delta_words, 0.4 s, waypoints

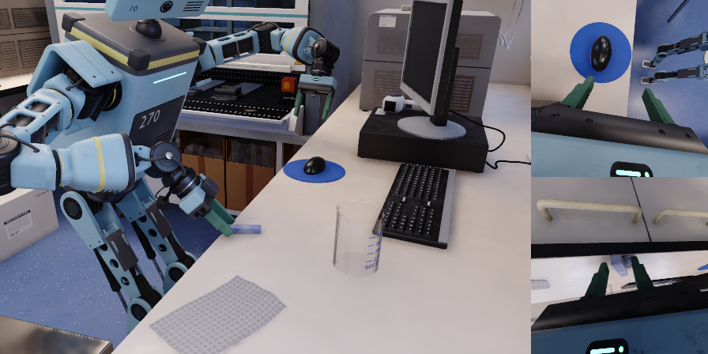R -79 497 888, 66 75 0, 0 0 100, 40. L 147 370 1384, -23 87 -44, -89 0 46, 85. Camera 514, 0 39 92, 100 -1 0

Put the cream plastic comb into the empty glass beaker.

R right 0 close 40 L right 0 cw 1
